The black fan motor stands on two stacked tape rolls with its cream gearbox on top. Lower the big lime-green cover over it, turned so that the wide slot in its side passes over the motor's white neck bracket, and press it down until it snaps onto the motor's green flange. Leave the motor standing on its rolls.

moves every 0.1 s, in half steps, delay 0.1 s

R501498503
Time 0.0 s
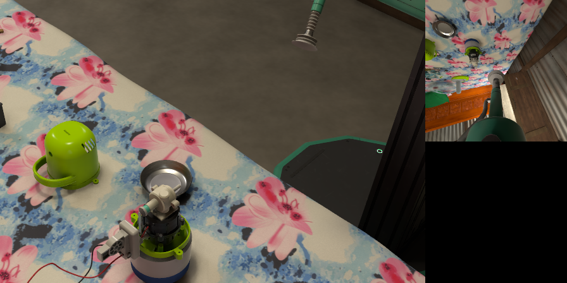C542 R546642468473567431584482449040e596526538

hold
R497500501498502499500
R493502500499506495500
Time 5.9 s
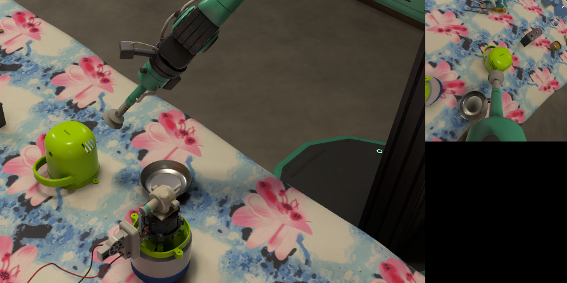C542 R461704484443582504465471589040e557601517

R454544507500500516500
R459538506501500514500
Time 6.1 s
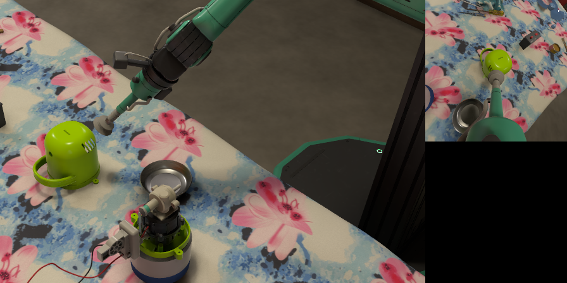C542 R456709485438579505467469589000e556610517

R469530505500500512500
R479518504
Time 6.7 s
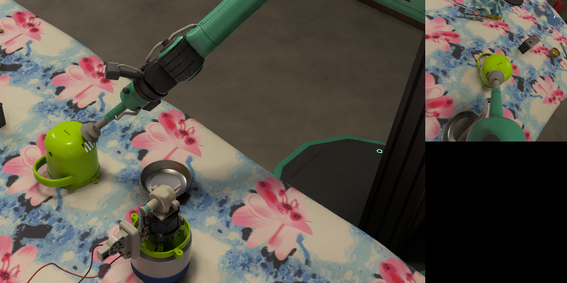C542 R450713485434575505469467589000e555622517

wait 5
R507500504
Re499504497
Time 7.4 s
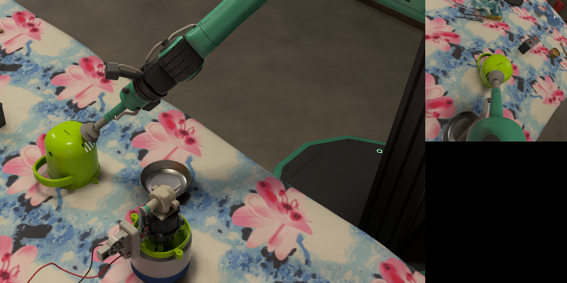C542 R450713485434575505469467589000e555622517

hold
R501498503e498504496
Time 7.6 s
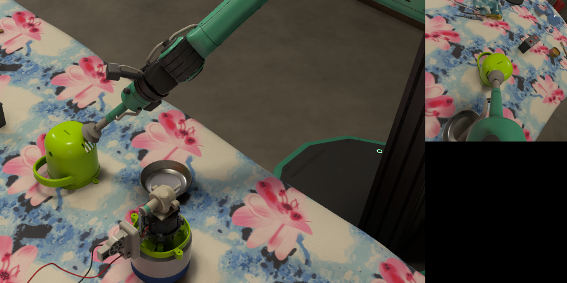C542 R450713485434575505469467589000e555622517

hold
hold
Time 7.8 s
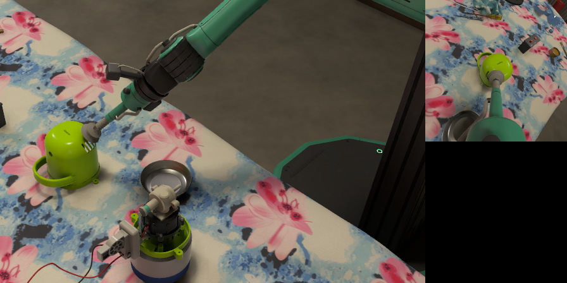C542 R450713485434575505469467589000e555622517

hold
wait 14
R503496502500500500540
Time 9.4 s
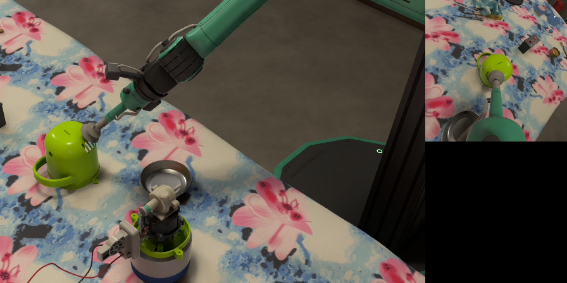C542 R450713485434575505469467589000e555622517

R503484502
R506470501
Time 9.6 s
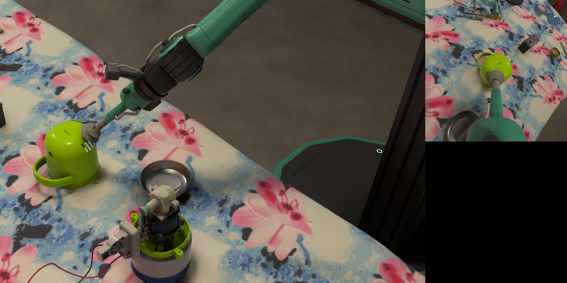C542 R450713485434575505469467589000e555622517

R509452501
R513438501
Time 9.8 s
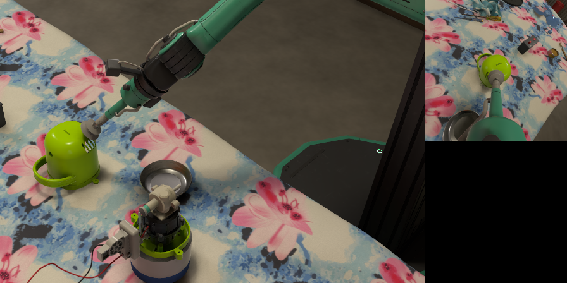C542 R450710485434575505469467589040e555619518

R514426499
R516422500500500500500
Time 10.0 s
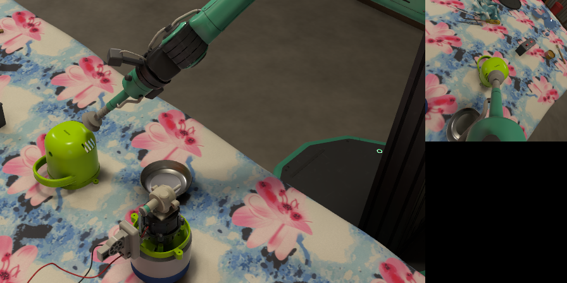C542 R452704485434575505469467589040e556612518

R516426500
R513434501500500500500
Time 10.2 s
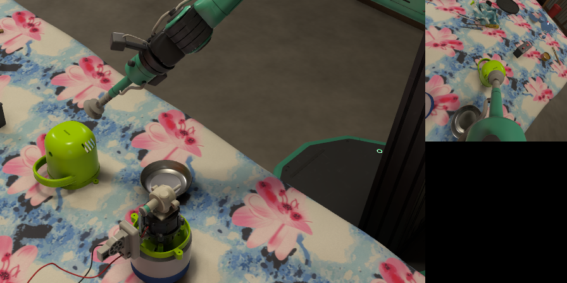C542 R453695485433575505469467589040e558604518

R509448501
R506464501
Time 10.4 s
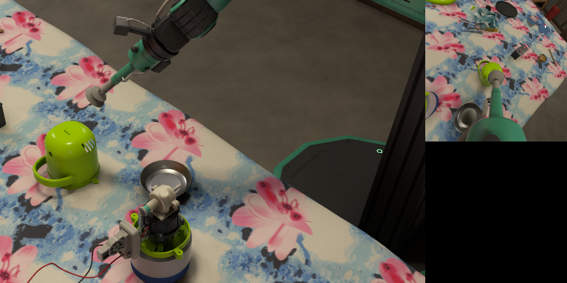C542 R455688485433574504469467589040e560598519

R504482500
hold
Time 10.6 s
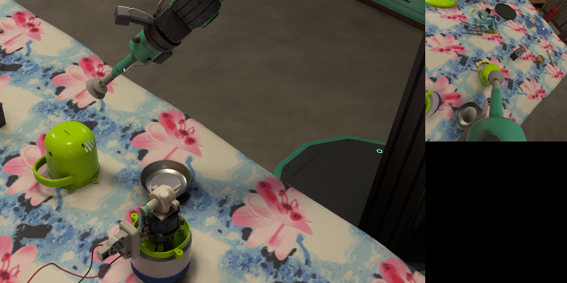C542 R455684485433574504469467589040e560595519

R502498501
hold
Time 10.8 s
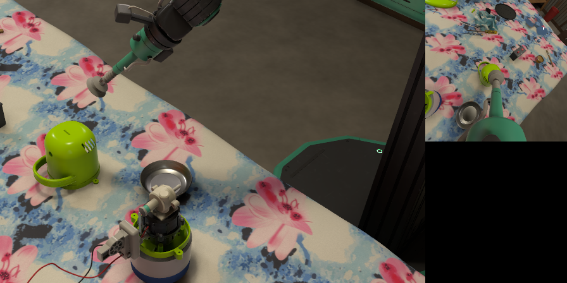C542 R455683485434575505469467589040e560594519

hold
R501506503e499514497
R501520503e499528497
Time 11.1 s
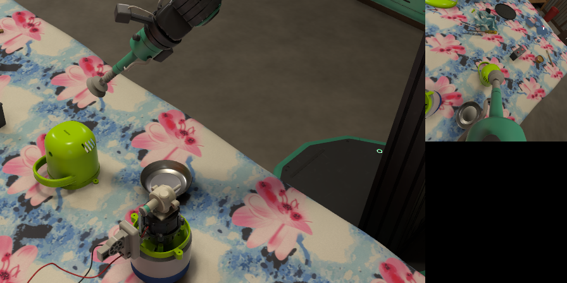C542 R455683485434575505469467589040e560594519

R502536501e499540497
R502546501e498550496
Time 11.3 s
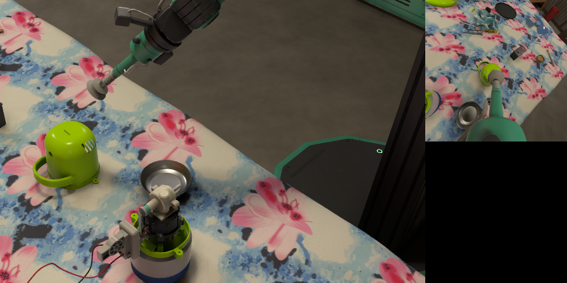C542 R455686485434575505469467589040e561597519

R502554501e498558496
R501550503e498554496
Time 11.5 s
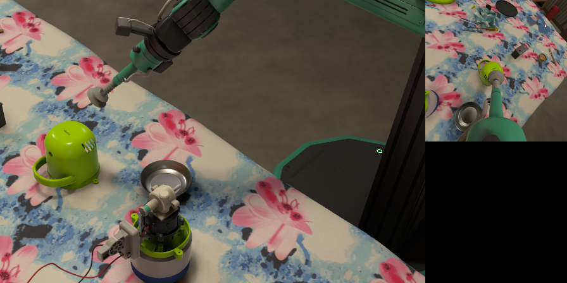C542 R455691485434575505469467589040e560602519

R502542501e499546497
R502538501e499542497
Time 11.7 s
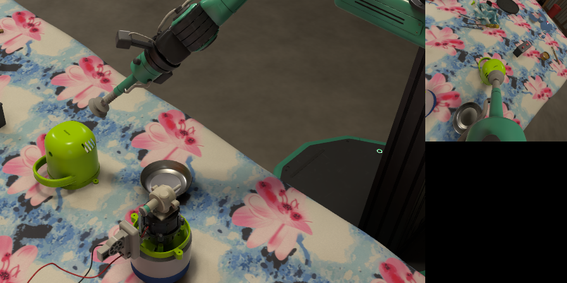C542 R455697485434575505469467589040e560608519

R502534501e499540497
R502532501e499538497
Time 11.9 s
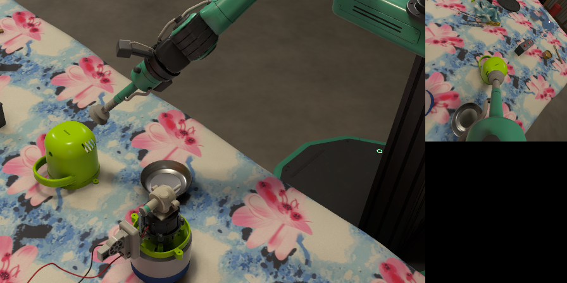C542 R455702485434575505469467589040e560612519

R502528501e499534497
R501518503e501526498
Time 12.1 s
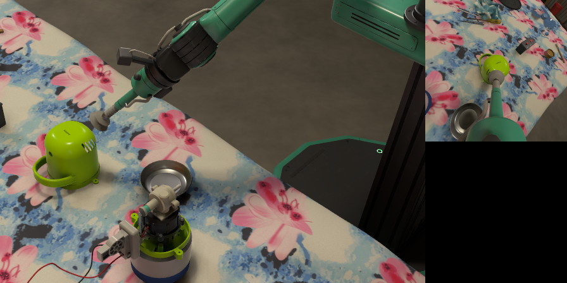C542 R455705485434575505469467589040e560616519

Re501514498
hold
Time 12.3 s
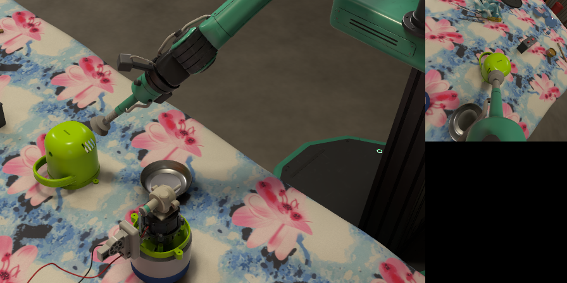C542 R455708485434575505469467589040e561619519

hold
hold
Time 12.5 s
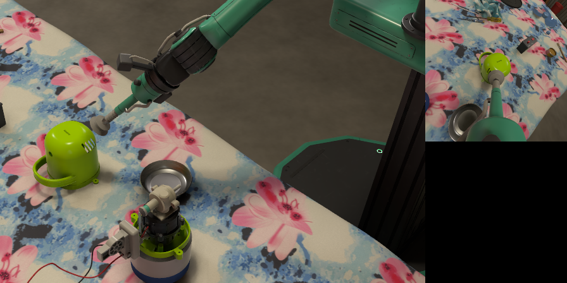C542 R455708485433575505469467589040e561619519

R495510501502500501460
R486518503
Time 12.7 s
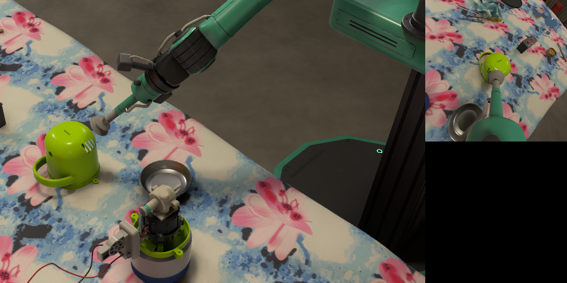C542 R455708485434575505469467589040e561619519

R481524505
R479524504
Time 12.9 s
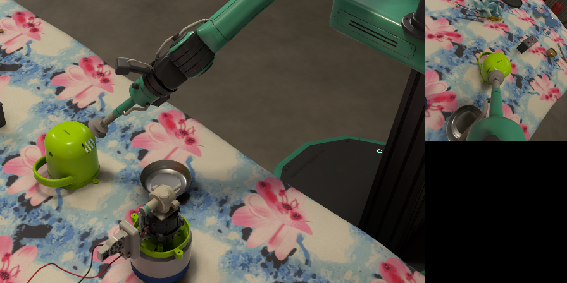C542 R454710485433574505469466589000e559622519

R482522503
R486516503
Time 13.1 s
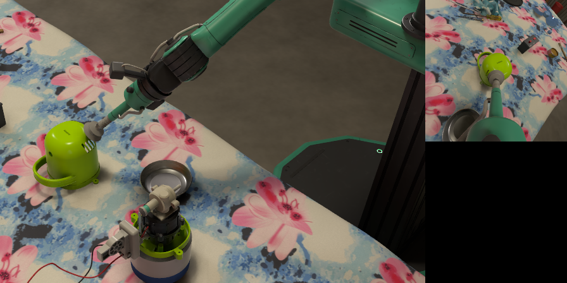C542 R451713485433574505469466589000e557625518

R491510504
R495506501
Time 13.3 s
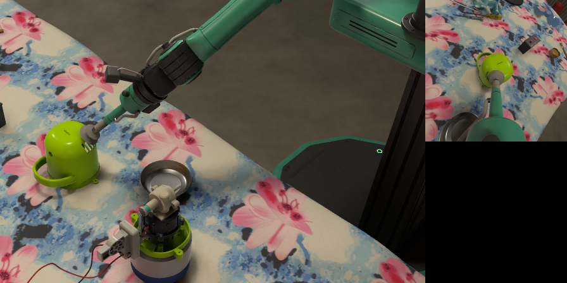C542 R449715485433574505469466589000e556628518

R497502501
hold
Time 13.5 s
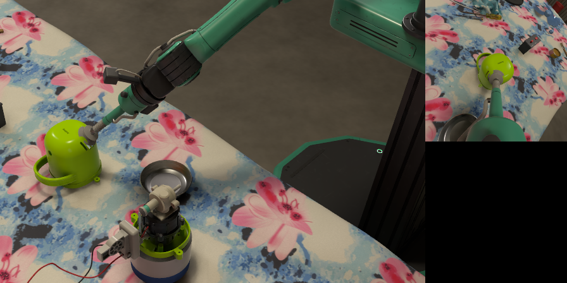C542 R449715485433574505469466589000e555629518

hold
hold
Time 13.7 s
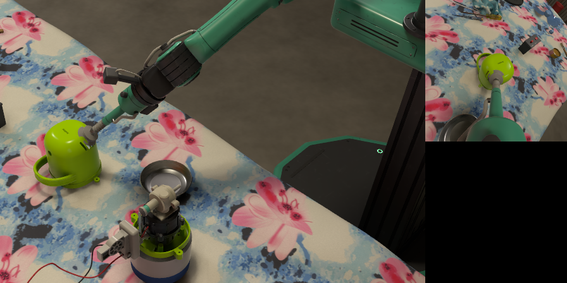C542 R448715485433574505469466589000e555629518

R501494503
R501484505499496497500
R504466509500490493500
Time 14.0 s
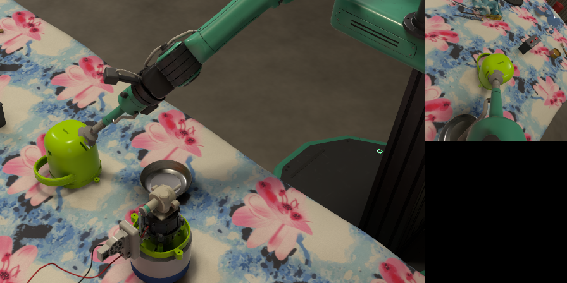C542 R449715485433574505469466589000e555629518

R508454514499482490500
R512454519499474486500
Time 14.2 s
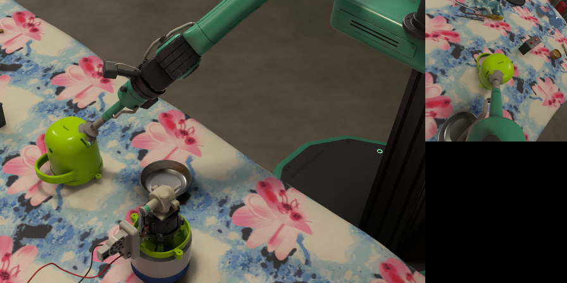C542 R449712486435576503465467588000e555624519

R513458522501470482500
R512462523503468483500
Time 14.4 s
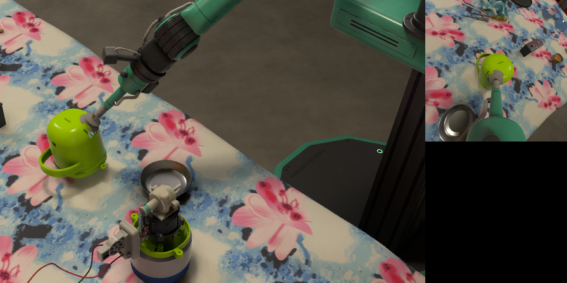C542 R450707488439579496455470584000e554614522

R515472525503466488500
R517480527502464489500
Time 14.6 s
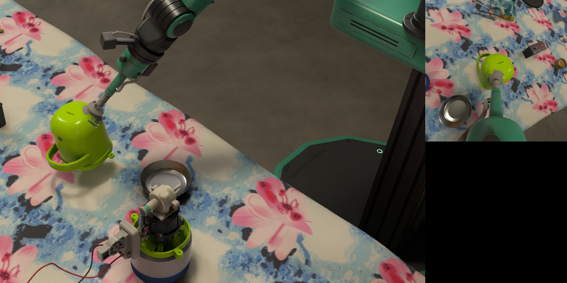C542 R452703491445583490444472578000e552606525

R515488525500462496500
R513494524499462502500
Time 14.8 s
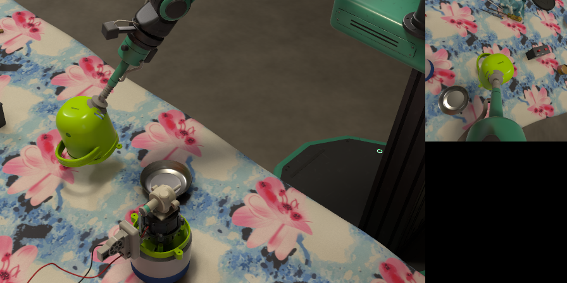C542 R454701493451585484433475570000e551601529

R514500527498462503500
R514506527496460507500
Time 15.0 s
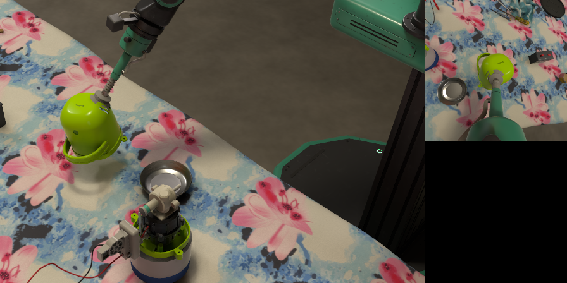C542 R455700496454585476424475560000e551599533

R517514527493460512500
R517522529491458515500
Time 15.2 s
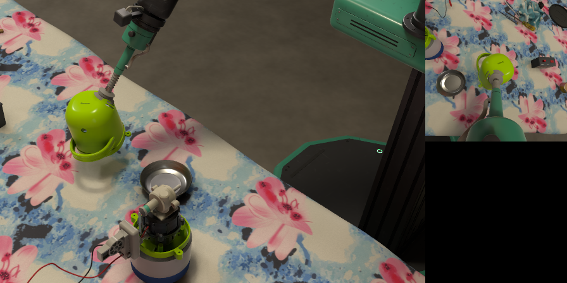C542 R457701499456584468416475548000e551600537

R516530531488454516500
R519538530485452517500
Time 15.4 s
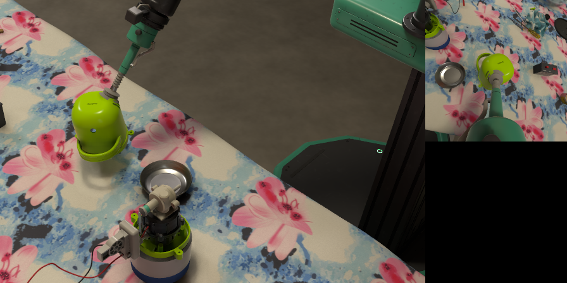C542 R459703502458580458411472536000e553604542

R518542528486456515500
R513542524488464512500
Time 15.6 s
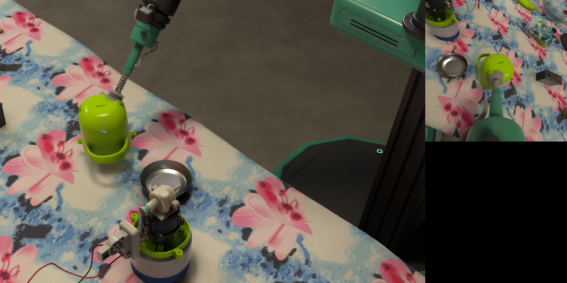C542 R461708506462576447407469521000e553612548

R508536517493476508500e481544524
R506528509497488505500e482518510
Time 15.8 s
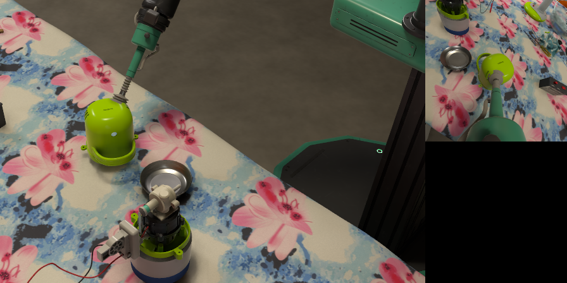C542 R462712508468572438407466509000e551620552

R503516502
R502510501499500502530
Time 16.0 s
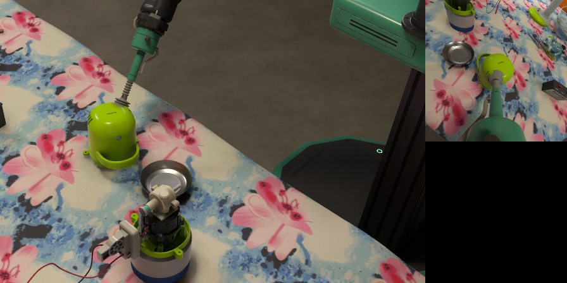C542 R463716509470570435407464505000e549622553

hold
hold
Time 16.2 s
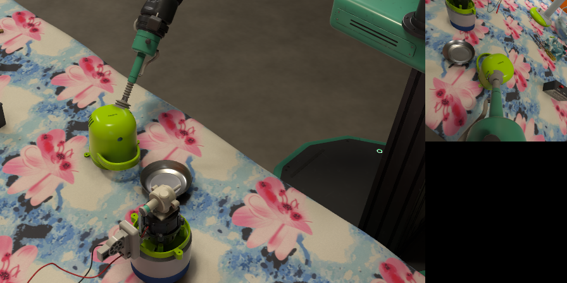C542 R463717509470570435407464505000e549623553

hold
hold
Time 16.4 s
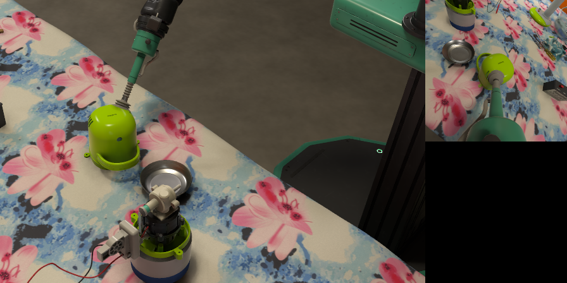C542 R463717509470570435407464505040e549623553

hold
hold
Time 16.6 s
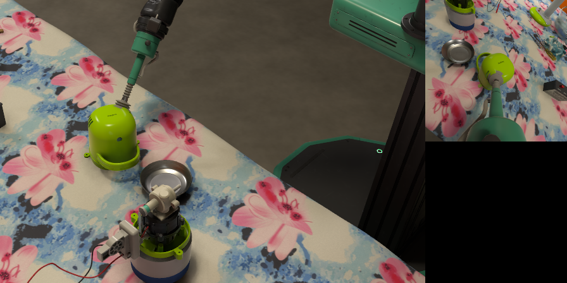C542 R463717509470570435407464505040e549623553

R503498499
hold
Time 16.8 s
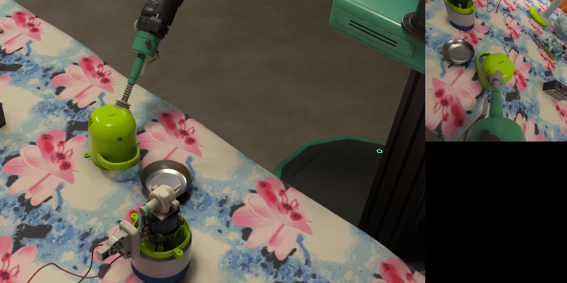C542 R463717509469570435407464505040e549623553

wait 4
R503498499
hold
hold
R505490503501500498500
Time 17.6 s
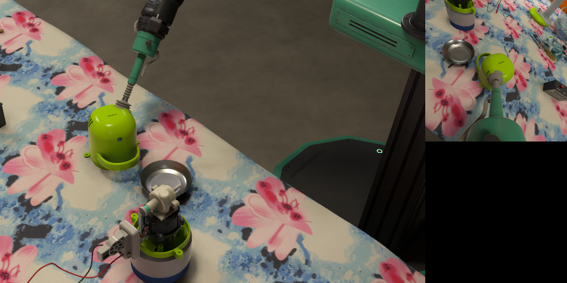C542 R463717509469570435407464505040e549623553

R508484510502502497500
R510476511505506491500
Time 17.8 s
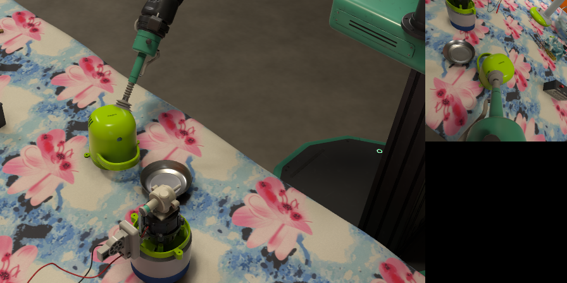C542 R464716510470570435407464505040e549622553

R513472506509512485500
R512472496516518477500
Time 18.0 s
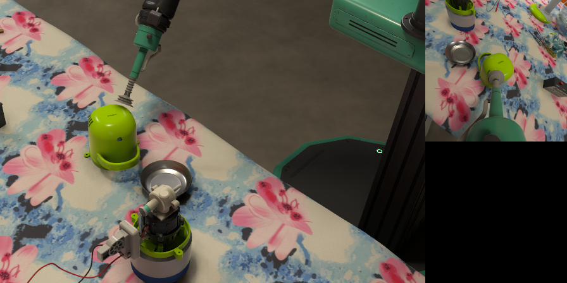C542 R464713511471573438405468507040e550619553

R512474488520526470500
R510474483523532470500
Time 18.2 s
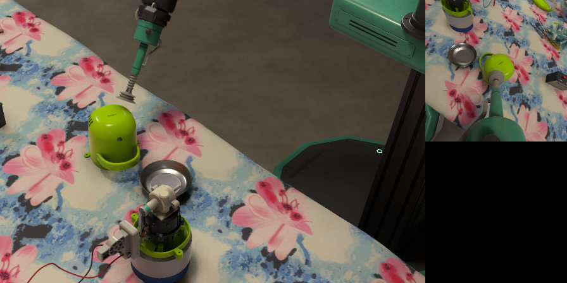C542 R466711510474580446404477513040e550613551

R512478479527534472500
R512480479526538476500
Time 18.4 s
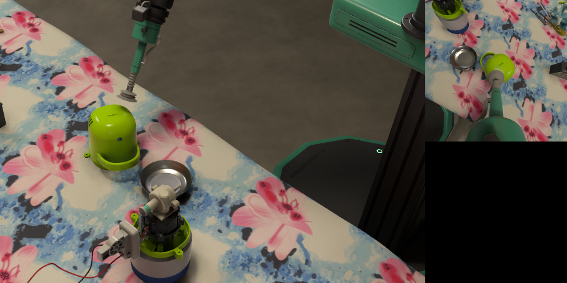C542 R467708508477587456404486524040e549606547

R512482479526542481500
R511484478526546488500
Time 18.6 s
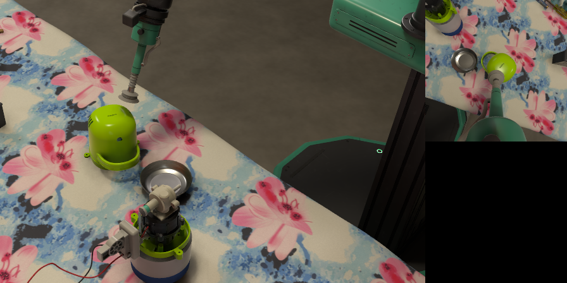C542 R468707506479593469407491536040e549602541

R512488477525548494500
R514492478523548500500
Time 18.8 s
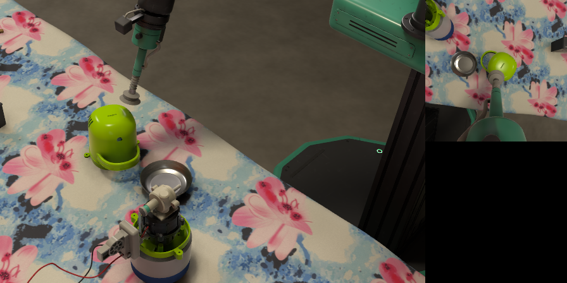C542 R469705503478596482415490551040e550598536

R512494479522548506500
R512498479519548514500
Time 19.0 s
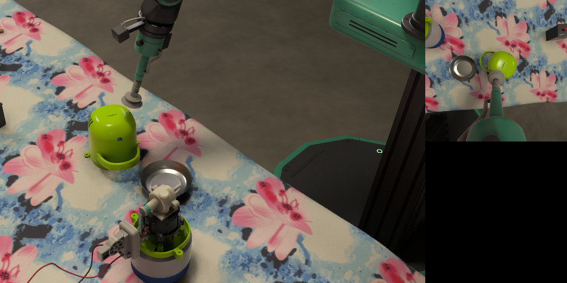C542 R470705501475597495425484564040e551597530

R511500478515546521500
R510502480512544526500
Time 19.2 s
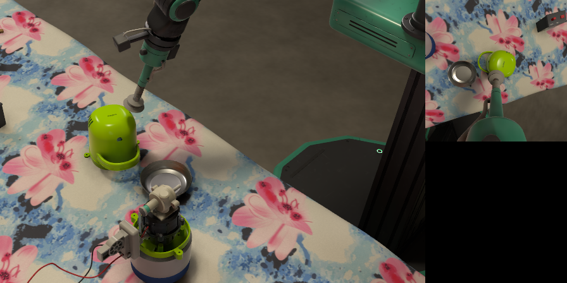C542 R472705498469595506439475575040e554597525

R510504480509542531500
R511508481506538532500
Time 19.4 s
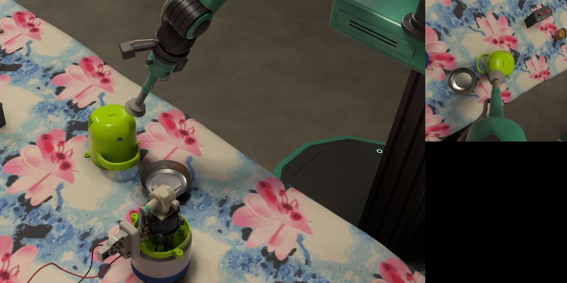C542 R472705496461591516455466582040e556599520

R509506485502532532500
R506506490501524526500
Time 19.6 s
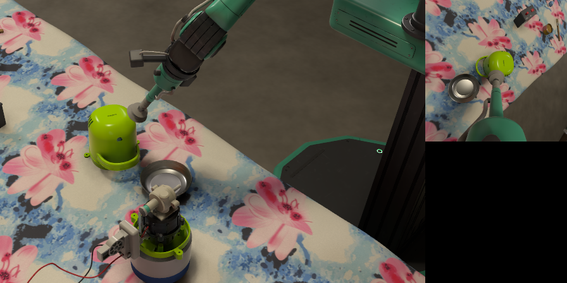C542 R474706493453585524471459587040e559602516

R504504493500516519500
R504502498501508510500
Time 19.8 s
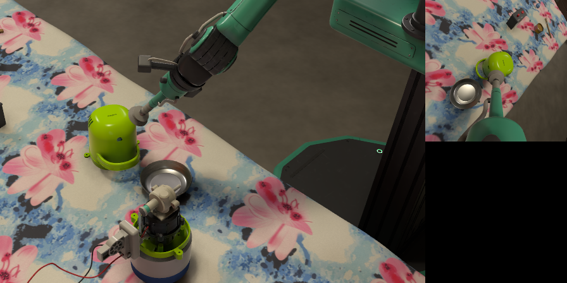C542 R474707492447580528481457588040e562605514

hold
hold
